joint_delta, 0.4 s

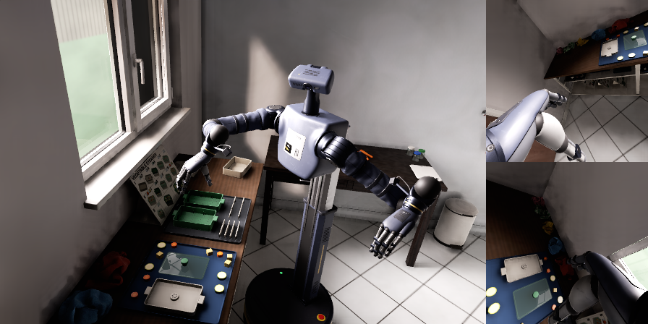R joints 84 9 -70 84 47 -95 65, 611 30 428, 0 0 -100, 100 0 0, 96, tips 15 -12 123, 21 106 124, 4 106 125, -13 107 122, -28 104 102. L joints -46 42 94 114 89 -100 -24, 192 588 406, 0 0 -100, -100 0 0, 96, tips 15 12 123, 21 -106 124, 4 -106 125, -13 -107 122, -28 -104 102. Torso joints 854. Base. Camera 1059 1076 1119, -47 -76 -45, -86 51 5

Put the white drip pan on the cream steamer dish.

R499501501499501501498500 L500502499503500500504500 B500500400
